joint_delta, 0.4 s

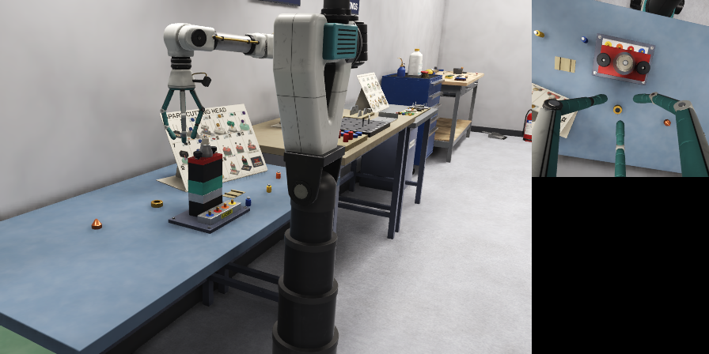R joints 85 50 -82 119 89 -95 -1, 512 -184 244, -1 0 -100, 33 94 0, 52, tips 0 -33 199, 28 16 199, -28 16 199. Torso joints 423. Base. Camera -382 926 548, 46 -84 -29, -87 -49 3

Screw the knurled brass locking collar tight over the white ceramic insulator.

R441443459381419567233499t500500500i500500500m501500500 B500500500
